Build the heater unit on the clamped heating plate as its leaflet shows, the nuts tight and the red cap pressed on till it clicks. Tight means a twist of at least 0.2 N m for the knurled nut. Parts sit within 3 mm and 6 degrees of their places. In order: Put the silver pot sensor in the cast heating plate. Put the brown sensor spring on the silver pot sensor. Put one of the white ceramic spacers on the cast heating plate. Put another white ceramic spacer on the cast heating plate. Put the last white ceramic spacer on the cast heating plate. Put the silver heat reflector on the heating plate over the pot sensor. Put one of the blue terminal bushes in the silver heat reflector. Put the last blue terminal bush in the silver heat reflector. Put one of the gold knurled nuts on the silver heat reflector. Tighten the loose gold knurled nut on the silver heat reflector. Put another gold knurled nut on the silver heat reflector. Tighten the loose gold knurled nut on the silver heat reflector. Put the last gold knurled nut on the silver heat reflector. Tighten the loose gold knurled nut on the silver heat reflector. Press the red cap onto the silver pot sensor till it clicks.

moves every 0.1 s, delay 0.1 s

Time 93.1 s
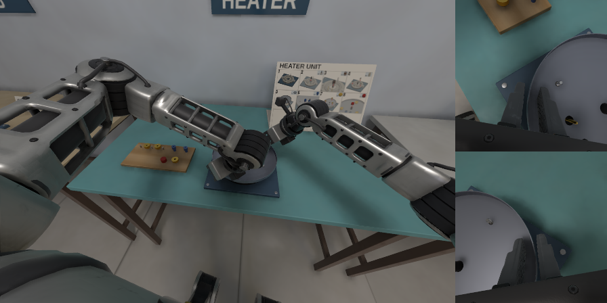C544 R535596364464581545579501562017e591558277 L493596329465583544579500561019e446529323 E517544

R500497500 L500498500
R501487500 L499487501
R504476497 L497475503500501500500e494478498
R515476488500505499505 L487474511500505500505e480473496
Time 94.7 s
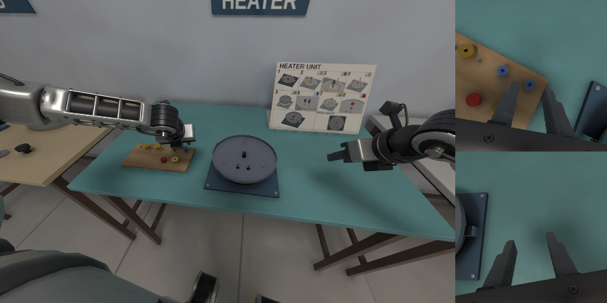C544 R582580326497582558600500504040e625549236 L458596360492582556599500514032e399526304 E517544

R540495467499515500500 L501499500500500500497
R532495473499513500500
R523496481500509500500
R512498490500505500500
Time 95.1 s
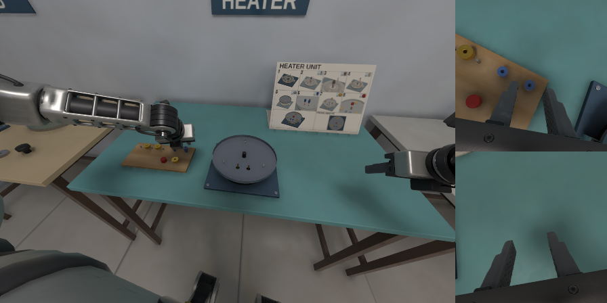C544 R599578312510582557598500482043e629542219 L458595360492582556599500513035e399526304 E517544

R504500497500502500505
hold
R500501500499499500497
R500500500
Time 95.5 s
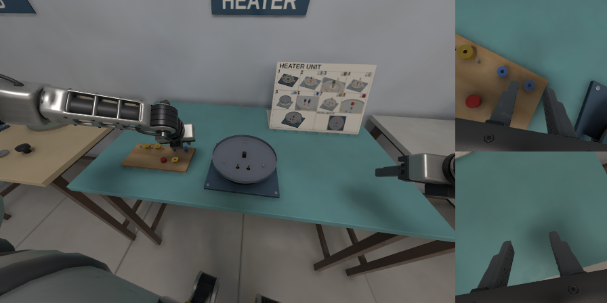C544 R602577309513582556597500477048e629540215 L458595360492582556599500513035e399526304 E517544

R500500500500500500500
hold
R500500500
hold
L500502500
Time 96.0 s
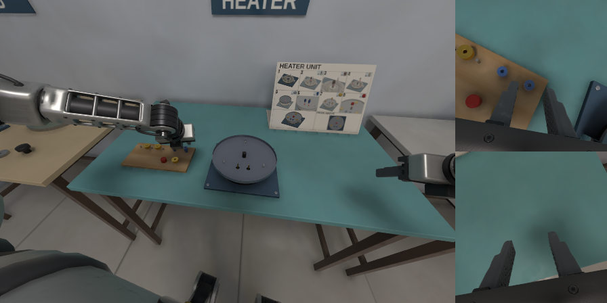C544 R602577309513582556598500478046e629540215 L458595360492582556599500513035e399526304 E517544

L499508503
L499514506
L499517507
L499515507
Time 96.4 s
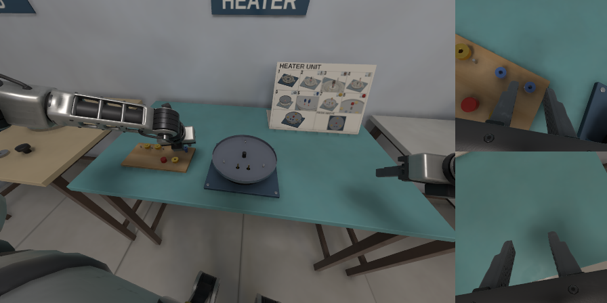C544 R602577309513582556598500478046e629540215 L458599361492582556599500514035e400527305 E517544

L499513506
L499510505501500499500
L499508503
L499505502
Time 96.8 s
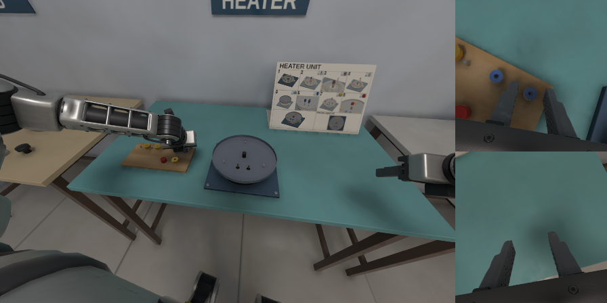C544 R602577309512582556598500478046e629540215 L457605364493582557599500514035e401529306 E517544

L500502501
hold
L500500500500500500476
hold
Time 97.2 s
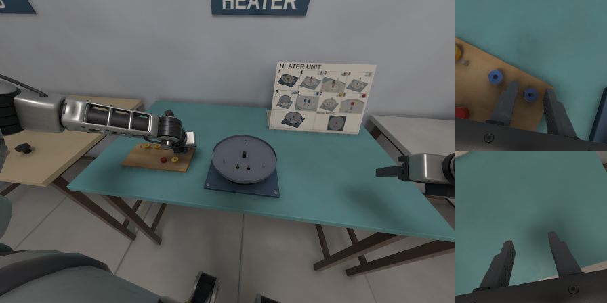C544 R602577309512582556598500478046e629540215 L457606365493582557599499514034e402530307 E517544

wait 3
L500500500500500500495
L500500500500500500504
hold
hold
L500486500e500490499
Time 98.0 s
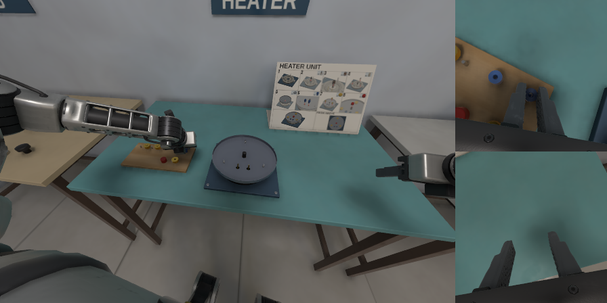C544 R602577309512582556598500478046e629540215 L457606365493582557599499514015e402530307 E517544

L500473500e496486496
L502467498
L505468497
L515470492500504500500
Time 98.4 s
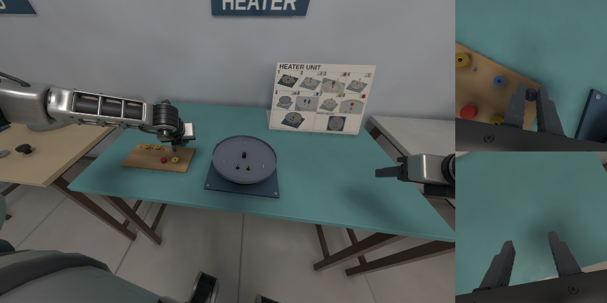C544 R602578309512582556598500478046e629540215 L458595364493582557599499514015e400526305 E517544

L526475485500508500500
L537484478500512501500
L546491473500514501500e519489513
L550495471500515500500e526490516
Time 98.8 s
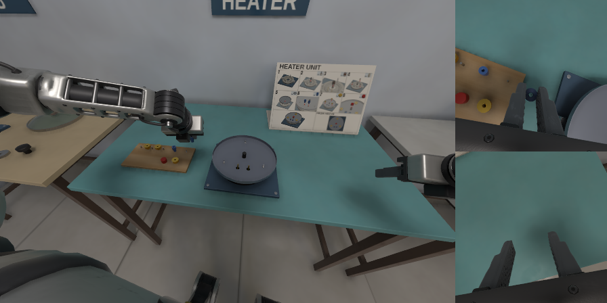C544 R602577309513582556598500478046e629540215 L470586357500582558600500500015e402522306 E517544

L550495470499515500500e527492516
L549495470499515499500e530492515
L549495470500515500500
L548495471500514500500
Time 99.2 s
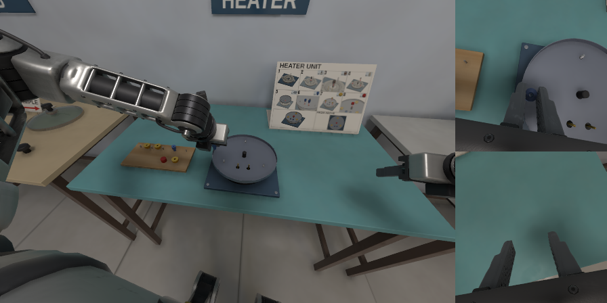C544 R602577309513582556598500478046e629540215 L490583346511582556598500480015e414518313 E517544

L544498473500513500500
L531507481500510499500
L517514490500506499500
L507512496
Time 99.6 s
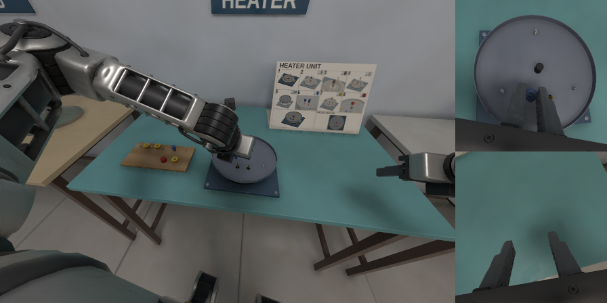C544 R602577309513582556598500478046e629540215 L508584334522582553592500462015e428517319 E517544

hold
hold
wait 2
L499501500e500498500
L499503500e501498500
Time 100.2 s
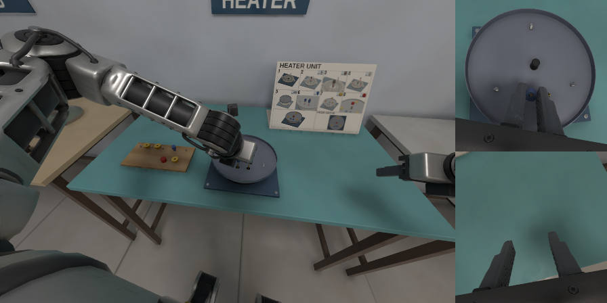C544 R602577309512582556598500478046e629540215 L509586334523582553592500461015e430519320 E517544

L499505499
L500507500
L500509500
L500511500
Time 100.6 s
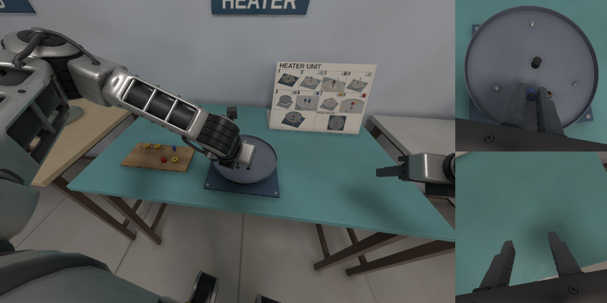C544 R602577309512582556598500478046e629540215 L509588333523582553592500461015e430520320 E517544

L500511500
L500511500
L500510500
L500509500
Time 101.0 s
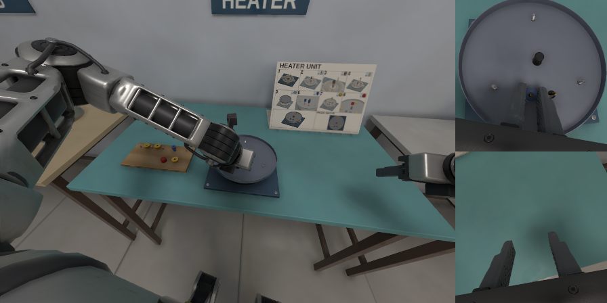C544 R602577309513582556598500478046e629540215 L509593333523582553592500461015e431523320 E517544

L500507500
L500504500
L500502500
hold
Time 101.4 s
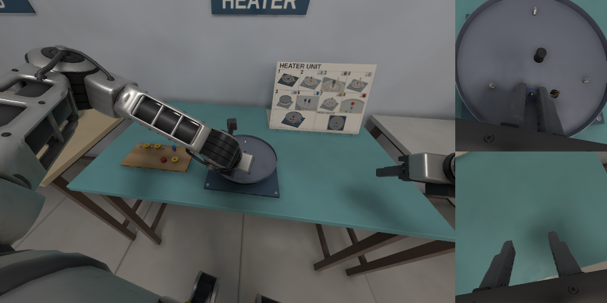C544 R602577309513582556598500478046e629540215 L509596333523582553592500461015e431525321 E517544

hold
hold
L499500500500500500514
L500500500500500500512
L500500500
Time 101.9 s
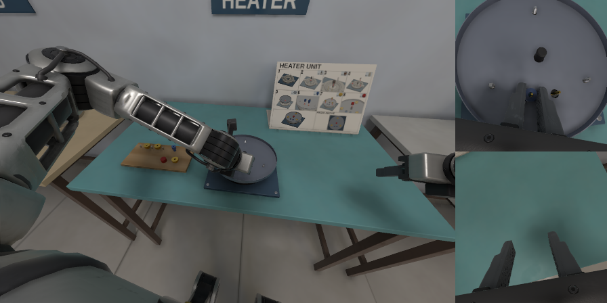C544 R602577309512582556598500478046e629540215 L509596333523582553592500461024e431525321 E517544

hold
L499493500
L499481500e495485498
L491475504500499500500
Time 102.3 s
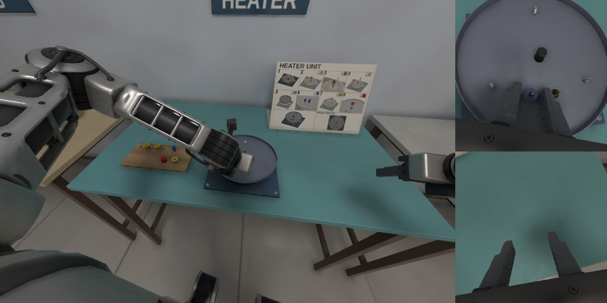C544 R602577309512582556598500478046e629540215 L509595333523582553592500461027e431524321 E517544

L478478510500498500500
L466484516500497500505
L457488520500496500500e457496480
L453493521500496501500e454498476
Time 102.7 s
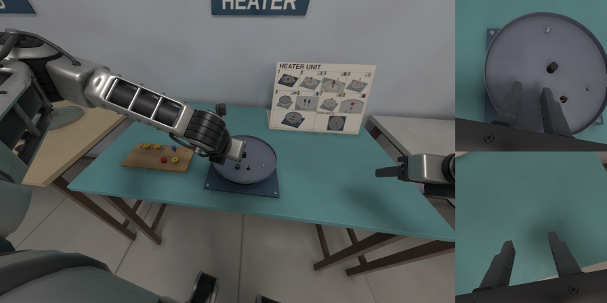C544 R602577309512582556598500478046e629540215 L500586337521582554593500463032e420519317 E517544

L452497522500496500500e456503473
L452501522500496500500
L452505522500495500500
L452509522500495501500
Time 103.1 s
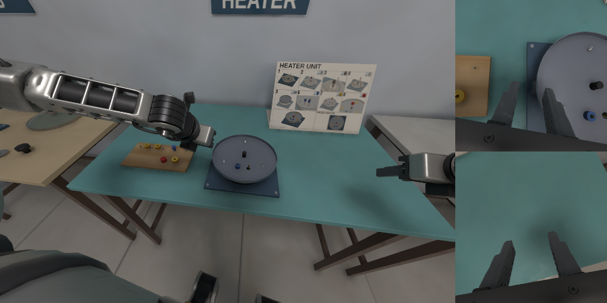C544 R602577309512582556598500478046e629540215 L480584347518582555595500469032e401520305 E517544

L452513522500495501500
L453516521500495500504e480510477
L455517520500495500500
L460515518500496500500
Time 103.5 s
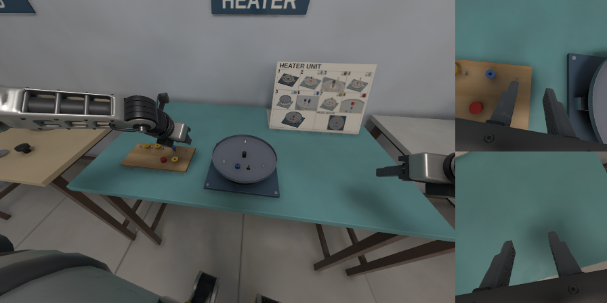C544 R602577309512582556598500478046e629540215 L459590356514582555597500476036e389525294 E517544

L468514514500497500500
L479509509500498500500
L491503504
L498500501500499501503
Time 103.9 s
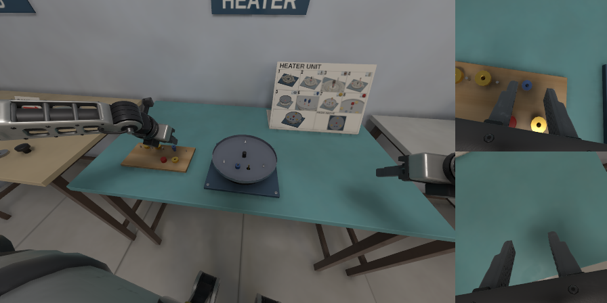C544 R602577309512582556598500478046e629540215 L445595362511582556598500480036e385529288 E517544

hold
hold
hold
L501500500500500500503
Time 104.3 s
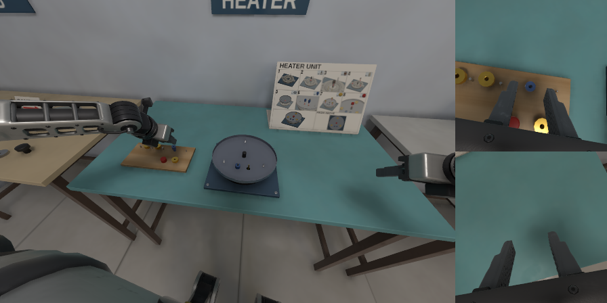C544 R602577309513582556598500478046e629540215 L444595362510582556598501481036e385529288 E517544

L501500500500500500503
L500500500500500500495
hold
hold
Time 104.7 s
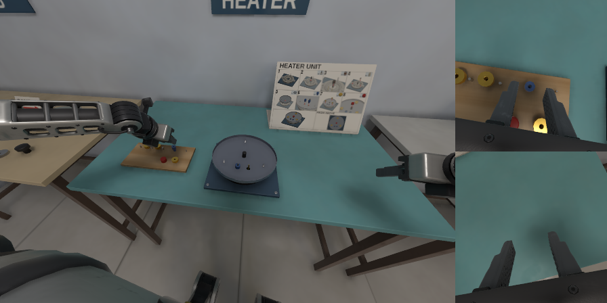C544 R602577309512582556598500478046e629540215 L444595362510582556598501481034e385529288 E517544

L501507503500500499500
L501515506
L501517506
L501515506
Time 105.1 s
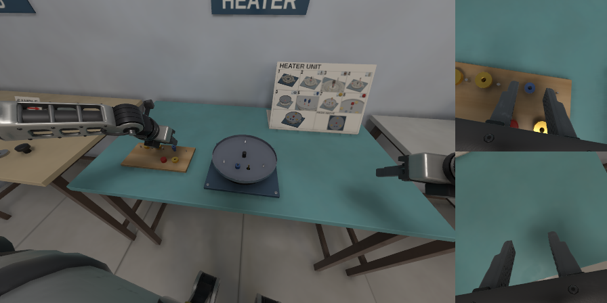C544 R602577309512582556598500478046e629540215 L445598364511582556598500481034e386529290 E517544

L502513505
L501511504
L501507502
L500504502
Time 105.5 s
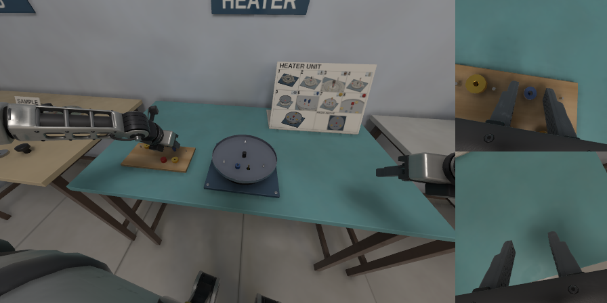C544 R602577309513582556598500478046e629540215 L445604366511582556598500481034e388530293 E517544

hold
L500501500
L500500500500500500476
hold
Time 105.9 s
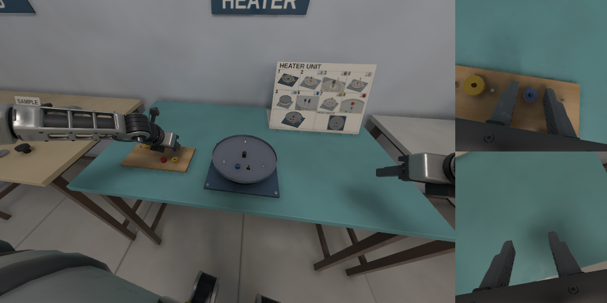C544 R602577309512582556598500478046e629540215 L445605366511582556598500481034e389530294 E517544

L500500500
hold
hold
L500500500500500500494
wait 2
L500486500
L502473499500501500500
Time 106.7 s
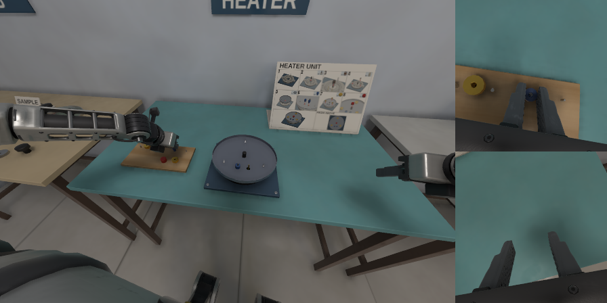C544 R602577309513582556598500478046e629540215 L445605366511582556598500481016e389530294 E517544

L510468495500503500500
L520470491500506500500
L533473485500510500500
L544477480500513500500e508489510
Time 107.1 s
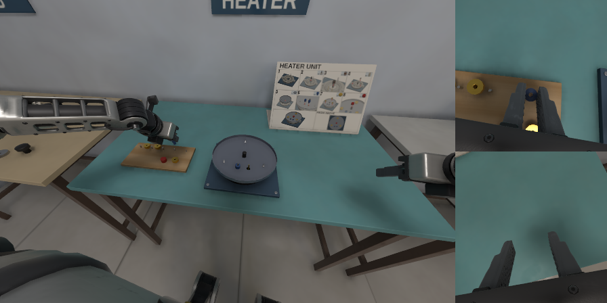C544 R602577309513582556598500478046e629540215 L450593364514582556597500477016e387528291 E517544

L549479477500514500500e513487515
L549480477500515500500e515487516
L550483476500515500500e517489518
L551486476500515499500e522488520
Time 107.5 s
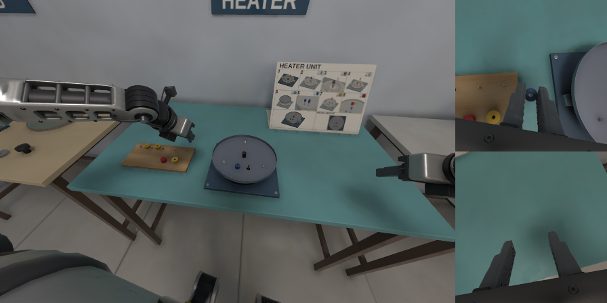C544 R602577309513582556598500478046e629540215 L470583355524582552590500457016e392523297 E517544

L552491476500515499500e527486522
L552495475500515500500
L553499475500514500500
L552502475500514500500
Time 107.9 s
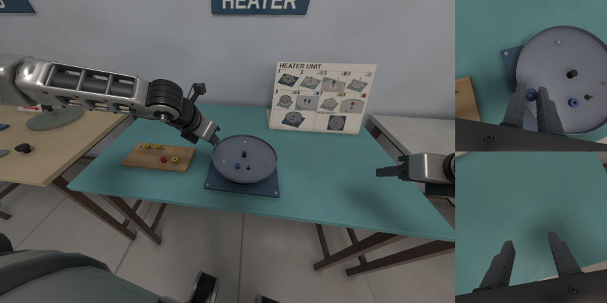C544 R602577309513582556598500478046e629540215 L492579344536582545579500438016e404517307 E517544

L550504476500514499500e538496520
L546506478500513499500e537497517
L532513484500509500500
L517518491500505500500
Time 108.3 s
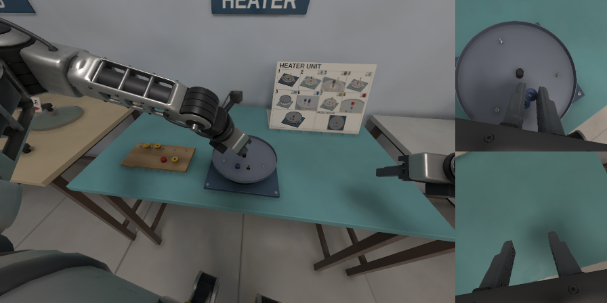C544 R602577309513582556598500478046e629540215 L512580335543582538566500425016e420516316 E517544

L506513497
hold
hold
hold
